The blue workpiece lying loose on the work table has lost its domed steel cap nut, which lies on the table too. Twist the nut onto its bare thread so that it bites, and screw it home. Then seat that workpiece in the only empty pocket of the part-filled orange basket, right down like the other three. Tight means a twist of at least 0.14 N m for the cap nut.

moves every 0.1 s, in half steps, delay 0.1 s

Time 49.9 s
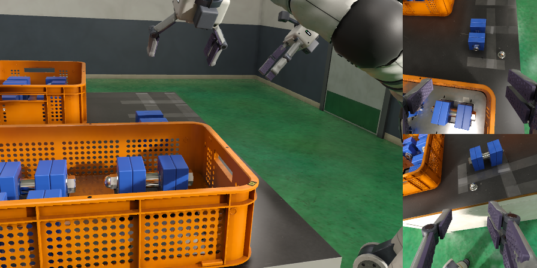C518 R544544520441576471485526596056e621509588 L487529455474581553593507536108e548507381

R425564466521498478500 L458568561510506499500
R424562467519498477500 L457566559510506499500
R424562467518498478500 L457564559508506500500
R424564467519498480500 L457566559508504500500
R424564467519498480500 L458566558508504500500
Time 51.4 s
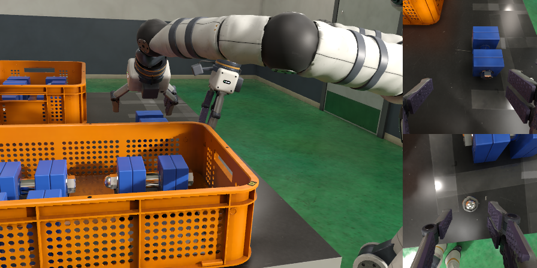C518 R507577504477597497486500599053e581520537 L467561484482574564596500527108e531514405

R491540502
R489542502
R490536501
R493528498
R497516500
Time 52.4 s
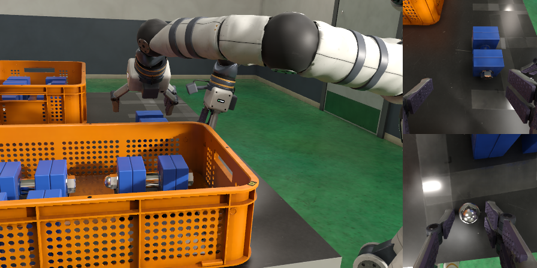C518 R505587504477597497485500599048e580526534 L467561484482574564596500527108e531514405

hold
hold
R501500499499500501460
R501500499500500500474
R500500500500500500500
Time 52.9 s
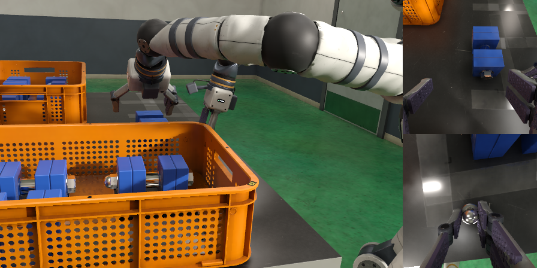C518 R505587504476597497485500599025e580526534 L467561484482574564596500527108e531514405

hold
hold
R511468503499500501500 L509504519500500500494
R524438508496500504500 L517506539
R537422520488496511500 L523508555e495490524
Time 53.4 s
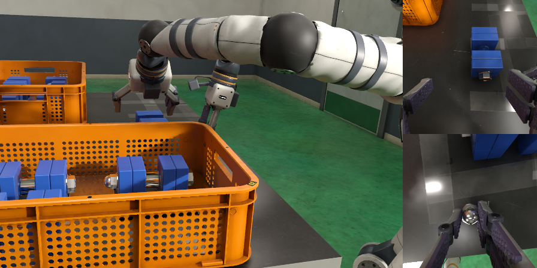C518 R508578505473596495485501599025e581522540 L469562489482575564596500527108e530514407

R547424527478494517500 L523512558500502500504e496488528
R548432532472494520500 L520524557
R545442532471494521500 L515538554
R544450533471492521500 L507552543
R544452533469492523500 L499560531
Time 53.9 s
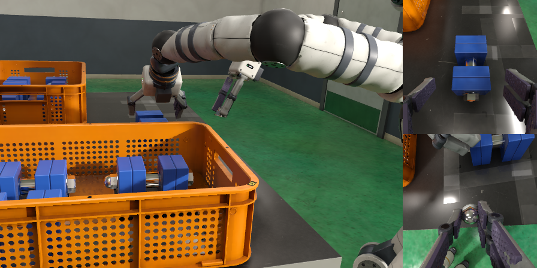C518 R519563513456586473478519596025e597516571 L473570502483575564597500526102e528515416

R544452533469492523500e577532584 L495558521
R541452530472494523500 L494550517
R536458527475494520500 L495538513
R527466521480494516500 L495526510
R516482512488496508500 L498518504
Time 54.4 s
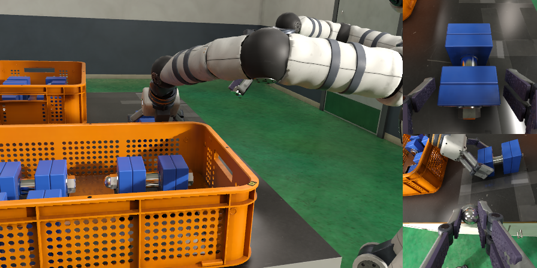C518 R529552520443567452468535588024e615523588 L472582507483575564597500526102e526522421

hold
hold
R500500500 L500498500500500500460
L500500500500500500460
L500500500500500500460
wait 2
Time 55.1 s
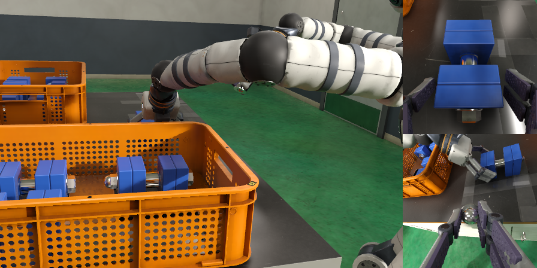C518 R530551521443566451467537587024e617523589 L472583507483574564597500526095e526522421

L500500500500500500460
L500500500500500500460
L500500500500498500490
L500500500500498500490
L499500501500500500490e501492504
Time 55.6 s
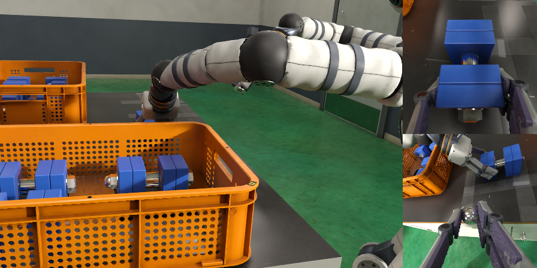C518 R530551521443566451467537587024e617523589 L472582507482574564596500527069e526522421

hold
hold
hold
hold
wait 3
L507490493
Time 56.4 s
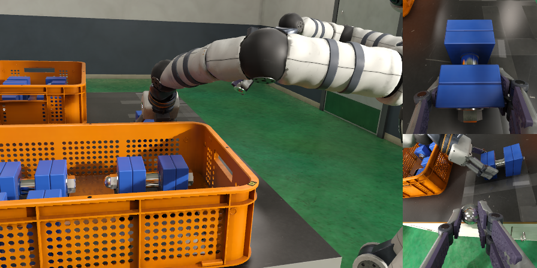C518 R530551521443566451467537587024e617523589 L472582507482574564596500526069e526521422

L518482487
L528478483
L531486480
L529496481e507502461
L525506483e506508468
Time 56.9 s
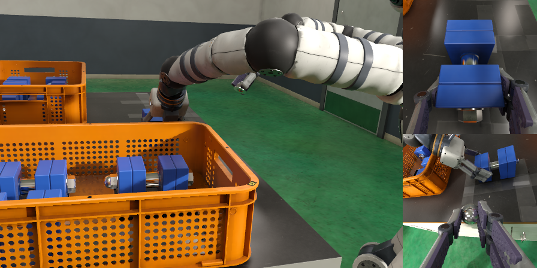C518 R530551521443566451467537587024e617523589 L479580502482575564596500527069e527518414

L519510485
L513512491503500500526
L507508496
hold
hold
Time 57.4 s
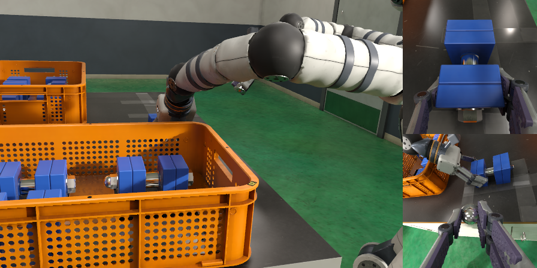C518 R530551521443566451467537587024e617523589 L481582501482574565596500527075e528518411

hold
hold
hold
hold
L495492524
L488486546
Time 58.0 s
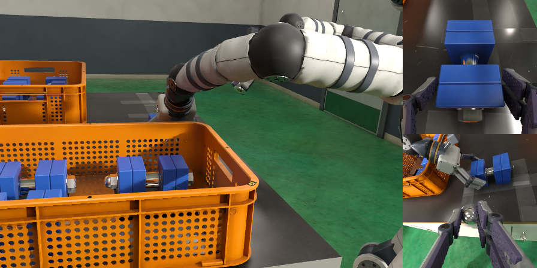C518 R530551521443566451467537587024e617523589 L481582502482574565596500527096e528518412

L485490560
L485498560
L485504552
L490508539
L495506521
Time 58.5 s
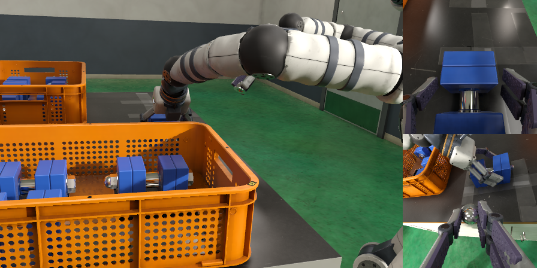C518 R530551521443566451467537587024e617523589 L477581516483574565596500526096e525521426

hold
hold
L499500499500500500460
L500500500500500500460
L500500500500500500460
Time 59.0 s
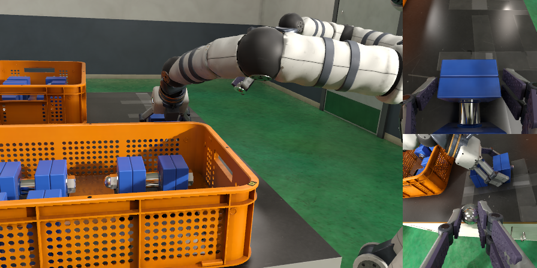C518 R530551521443566451467537587024e617523589 L477581517482574565596500527095e525521427

hold
L500500500500500500460
L500502500500500500460
L500502500500500500490
L500502500500500500490
L500502500500500500490
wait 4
R494494500489496502500 L502474496
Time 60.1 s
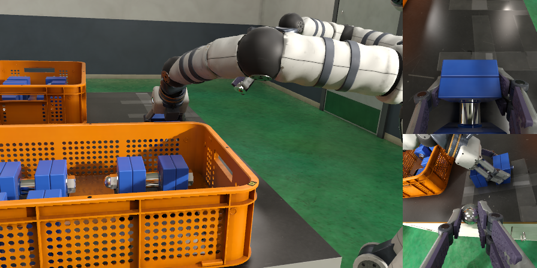C518 R530551521443566451467537587024e617523589 L477581517482574565596500527069e525521427

R487490501477492505500e501514501 L505446487500502500500e506466483
R484484504469490507500e504548504 L514420479503506500500
R484482504466488507500 L525414468503510500500
R481484503464488508500 L538418459506518500500
R480480502464488508500 L547428454510524499500
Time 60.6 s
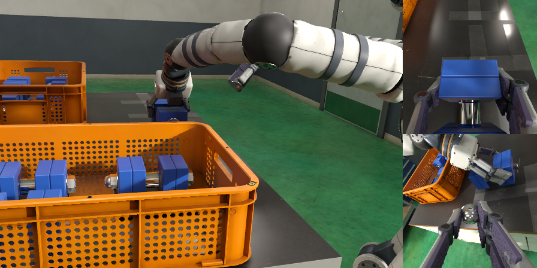C518 R526547521446549432458554573024e617534589 L481566512485573567598500522069e528513416

R482482501463488507500 L556442449511528498500
R480482499463488507500 L562450446511530498500
R480484494464488508500 L563454445513532499500
R478488482466488507500 L563454445513532499500e525510439
R473494459470490506500 L560458447510530499500
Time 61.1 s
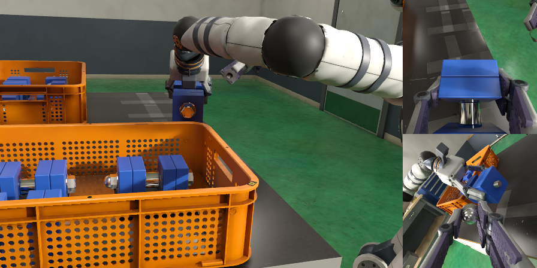C518 R520542520453518413446572544024e612548583 L498552496506564576600499494069e534516397

R470502438474492505500 L556462451510530499500
R476508432484496504500 L547468459510524499500
R483510443 L535474470507518499500
R493506466500500500500 L520484484503512500500
R499502487 L506492495
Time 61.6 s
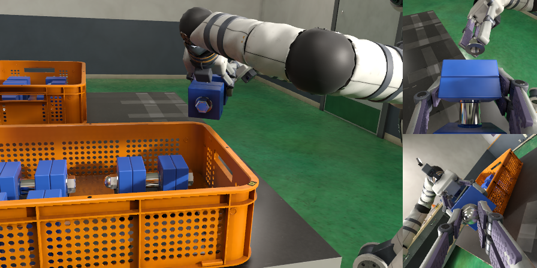C518 R515544506457505410442575532024e604555574 L509545487520559578597500476069e538519388

hold
R500500500 L500496500
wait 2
R500500497
R499500493
R499500490
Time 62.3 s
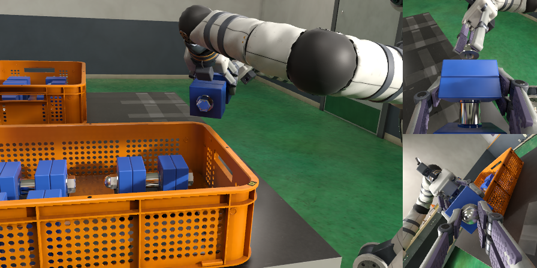C518 R515544505457505410443575532024e603555573 L509545487521559578597500474069e538519389

R498500489
R498502489
R496502490
R499502490
R499502490
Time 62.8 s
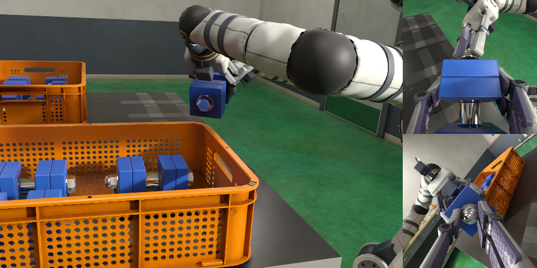C518 R514544502457506410443575532025e602555572 L509545487521559578597500474070e538519389

R498504491
R500500500 L500498500
hold
hold
hold
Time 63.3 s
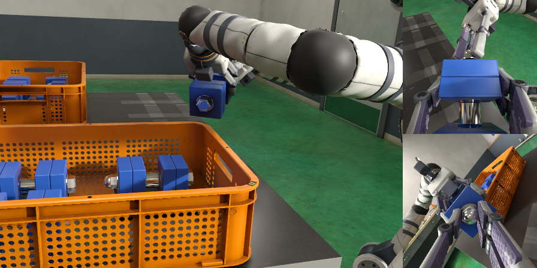C518 R514544502457505410443575532024e602555572 L509545486521559578597500474069e538519389

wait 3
R500500500498502489500
R500500497493506474500
R499500496490508466500
R499500496490508463500
R499498496490508463500
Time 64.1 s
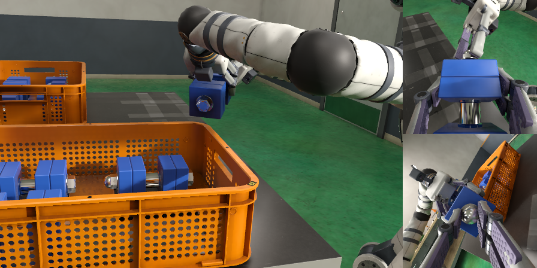C518 R513544501455509411460587530024e603551574 L509545486521559578597500474069e538519389

R500498497492508464500
R500500497492510464500
R499500496490510463500
R499500499490508463500
R499498499490508463500
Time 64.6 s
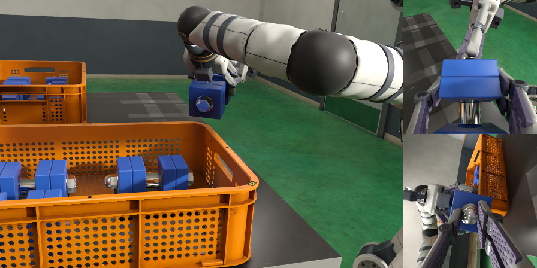C518 R513544501452517414493597523024e603543577 L509545486521559578597500474069e538519389

R499500496490508463500
R499500496490510463500
R499500496490510463500
R499498499492508464500
R497500497492508464500
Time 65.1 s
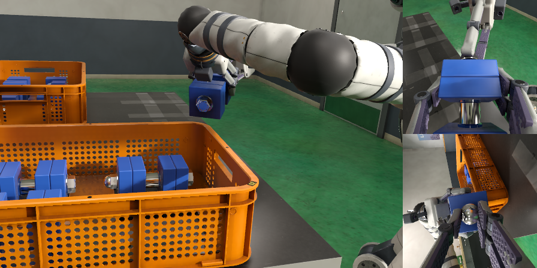C518 R513544501454527415531594513024e601535577 L509545486521559578597500474069e538519389

R499500496490508463500
R499500496490510463500
R497500497490510463500
R497500497490508463500
R497500497492508464500
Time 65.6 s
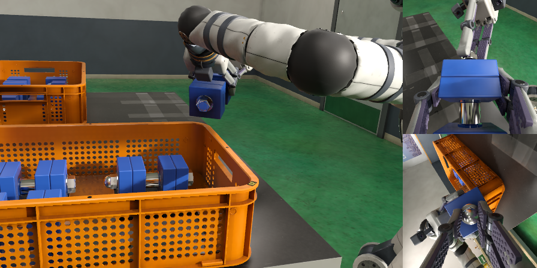C518 R513544501458534416562578501024e599528576 L509545486521559578597500474069e538519388

R497500497492510464500
R497500497492510464500
R497500497490510463500
R497500497490510463500
R497500497492510464500
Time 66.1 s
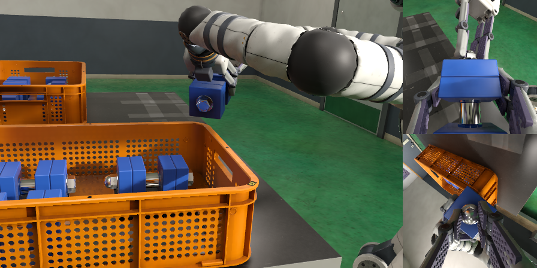C518 R513543501464540415583556491024e597523572 L509545486521559578597500474069e538519389

R497500497492510464500
R497500497490510463500
R497502497490510463500
R497500497492510464500
R497500497492510464500
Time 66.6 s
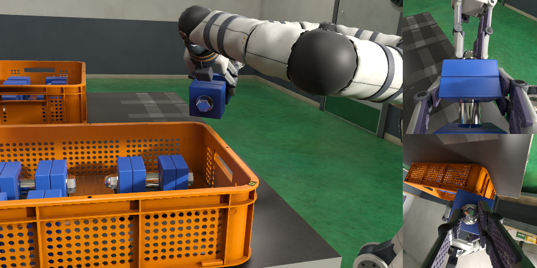C518 R513543501472543414595523481024e594521568 L509545486521559578597500474069e538519389

R497502497492510464500
R497502497490510463500
R497502497490510463500
R497502497492510464500
R497502497492510464500
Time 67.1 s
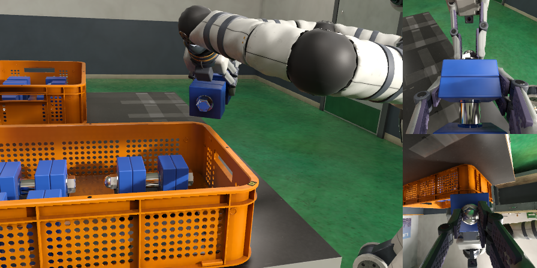C518 R512544502482543412595485473024e590520562 L509545486521559578597500474069e538519389

R497502497492510461500
R497502497493510463500
R497502497492510464500
R497502497492510464500
R497502497492510464500
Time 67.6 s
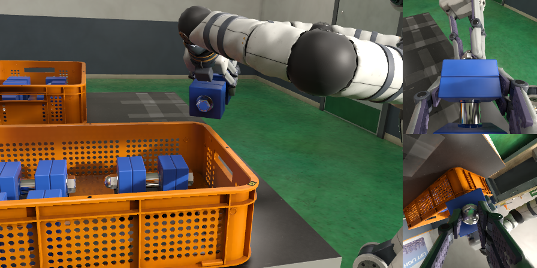C518 R512544502489541409584454469024e586522555 L509545486521559578597500474069e538519389

R497502497494508473500
hold
hold
R500500503
R501498510
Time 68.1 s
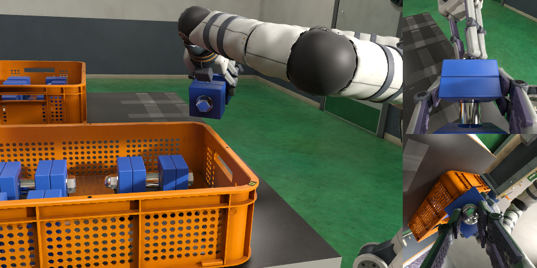C518 R512544502492539408574441469024e584524552 L509545486521559578597500474069e538519389

hold
hold
hold
R500500500500500500500
hold
hold
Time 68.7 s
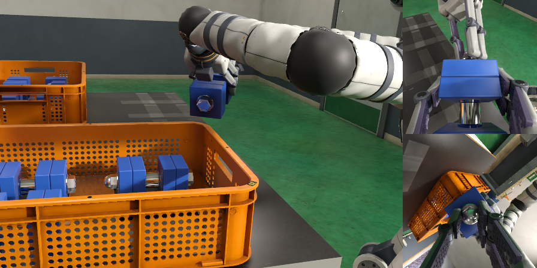C518 R512544502492539408574441469024e584524552 L509545487521559578597500474069e538519389

hold
R500500500
hold
hold
hold
hold
R501500501500500500514
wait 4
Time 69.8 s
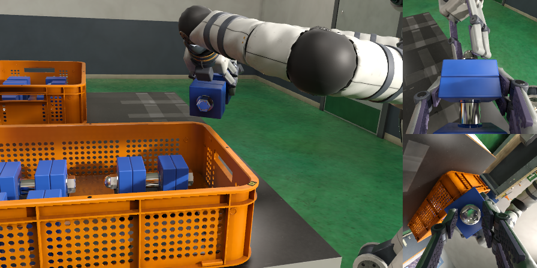C518 R512544502492539408574441469039e585524552 L509545486521559578597500474069e538519389

hold
R500500500499504501500
R499500501493510504500
R501502501486514508500e530524565
R501502499481516509500e534540564
R502502496481516509500
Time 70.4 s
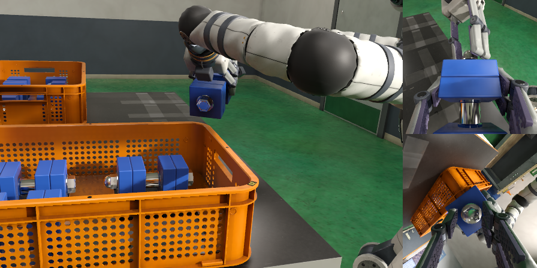C518 R512544502484532407574441467039e590528563 L509545486521559578597500474069e538519389

R502500496484514506500e527538538
R503500497493504525500e517544522
R501500499507490558500e508552503
R500500500519482580500e502550490
R500500500522482586500
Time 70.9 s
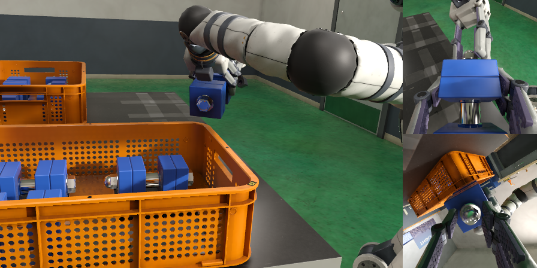C518 R513544501475521406591473469039e593540567 L509545487521559578597500474069e538519389

R500500500522482589500
R501500499523480587500
R501500499523480587500
R500500500525480589500
R500500500523480587500
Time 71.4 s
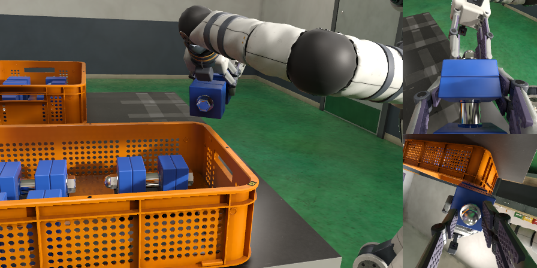C518 R513544501474521406587548487039e593544565 L509545486521559578597500474069e538519389

R501498499522480589500
R501500499523480590500
R500500500525482589500
R500500500523482587500
R500500500523480587500
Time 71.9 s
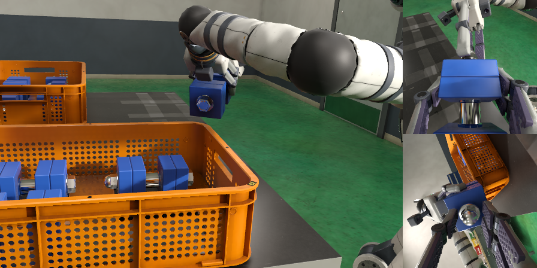C518 R513544501475520405523596514039e593548563 L509545487521559578597500474069e538519389

R500500500523480587500
R501498499523480590500e499500499
R501500499523480590500
R500500500525480589500
R500500500523480587500e500496500
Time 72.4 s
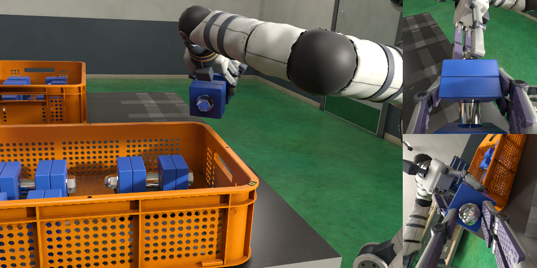C518 R513544501476520405436570531039e592549562 L509545487521559578597500474069e538519389

R500500500523480587500
R501500501523482587500
R500500500522480589500e501496501
R500500500523480587500
R500498500523482587500
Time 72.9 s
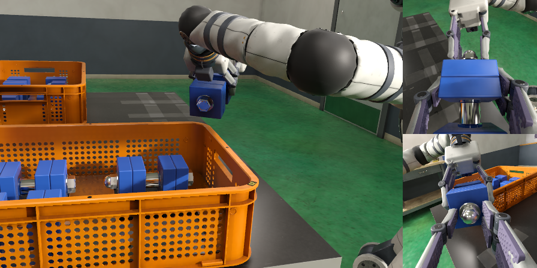C518 R513544501476520405403502525039e592548562 L509545487521559578597500474069e538519389

R501500499520486569480e501498504
R500500500510492534500
hold
hold
hold
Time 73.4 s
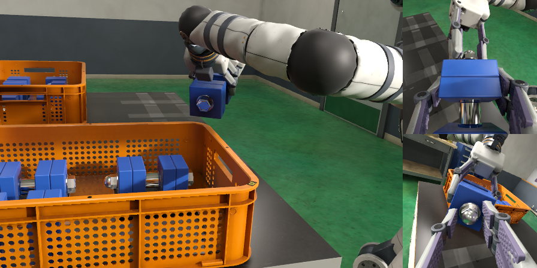C518 R513544501476521405409461514033e592547562 L509545487521559578597500474069e538519389

hold
hold
hold
R500500500493506474493
R500500500482516430504
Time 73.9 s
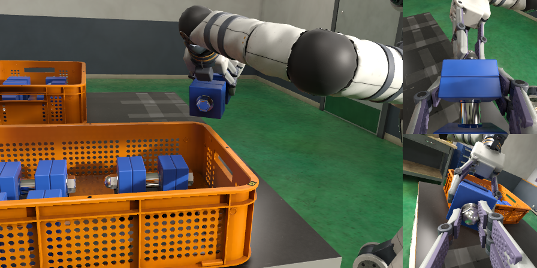C518 R513544501476521405407469516025e592547562 L509545486520559578597500475069e538519389

R500500500473524397500
R500500500471526388500
R500500500469526387500
R499500501471526388500 L501496499
R499500501471526386500
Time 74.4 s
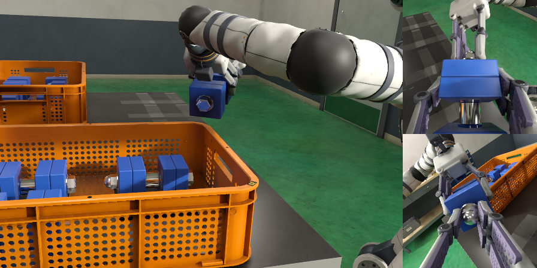C518 R513544501476519405439573530025e593545565 L509545487521559578597500474069e538519389

R497500500471526386500
R499500499471526386500
R500500500472526387500
R500500500471526386500e503494506
R499502501471526386500
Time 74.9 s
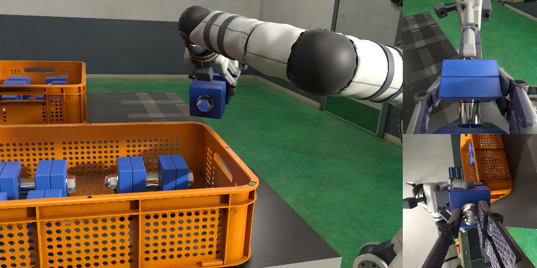C518 R513544501475519405532594511025e593541567 L509545487521559578597500474069e538519389

R500502500471524386500e500500500
R500502500471524386500
R500500500478520411500e500502500
R500500500490510457500
hold
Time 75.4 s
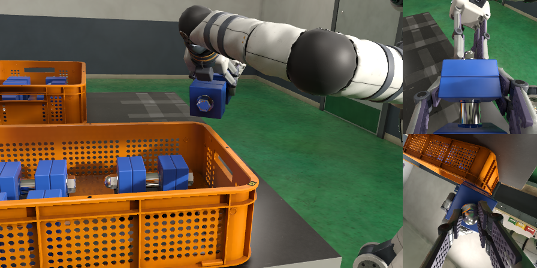C518 R512544501474521406590540484025e593541567 L509545487521559578597500474069e538519389

hold
R500500500500500500500
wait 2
R500500500498502491490
R500500500495504480500
R500500500494506476500
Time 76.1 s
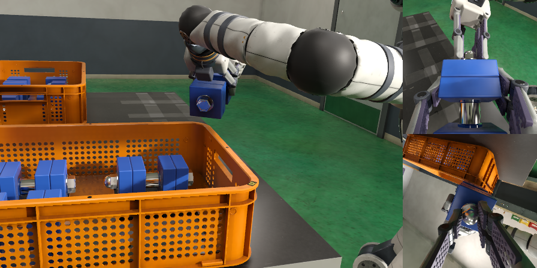C518 R512544501474520405592534482025e593541567 L509545486521559578597500475069e538519389

R500502500494506476500
R500502500494506476500
R500500500495506477500e500504500
R500500500495506477500
R500500500492506477500
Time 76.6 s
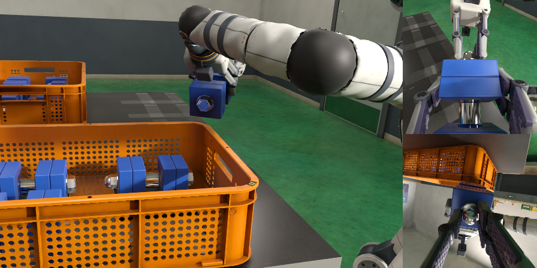C518 R512544501474521406596512476024e593541567 L509545487521559578597500474069e538519389

R500500500494506476500
R500500500494506476500
R500500500494506476500
R500500500494506476500
R500500500494506476500e500508497
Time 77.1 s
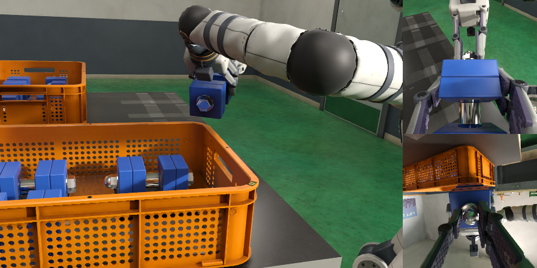C518 R512544501475521406595488472024e593540567 L509545486521559578597500474069e538519389

R500500500494506476500
R500500500492506477500
R500502500494506479500
R500500500494506476500
R500500500494506476500
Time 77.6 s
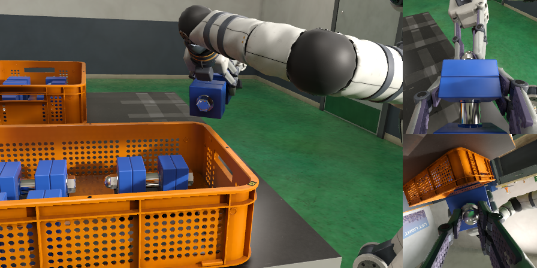C518 R512544501475521406587463468024e593540567 L509545486521559578597500474069e538519389

R500500500494506476500
R500500500494506476500
R500500500495506477500
R500500500495506477500
R500500500494508476500
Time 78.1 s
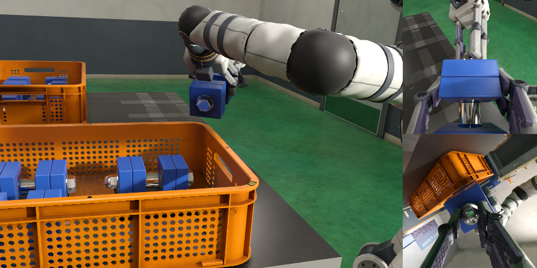C518 R512544501475521406577445467024e593539567 L509545486521559578597500474069e538519389

R500500500494508476500
R500500500494506476500
R500500500494506476500
R500500500495506477500
R500500500495506477500
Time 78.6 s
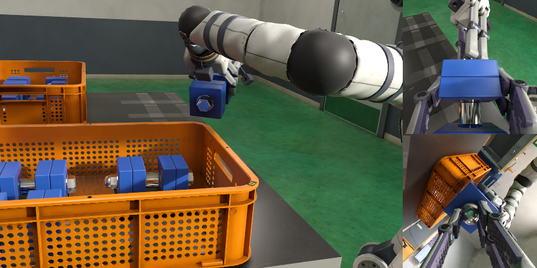C518 R513544501475521405560427468024e593538567 L509545486521559578597500474069e538519389

R500500500494506476500
R500500500495506477500
R500500500498504486500
hold
R500500500500502500500
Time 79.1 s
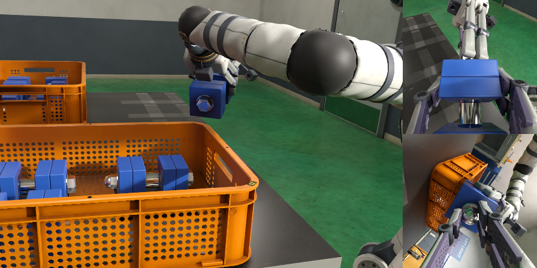C518 R513544501476521405545416469024e593537567 L509545486521558578597500474069e538519389

hold
hold
R499500501501502501515
R499500501501502501514
hold
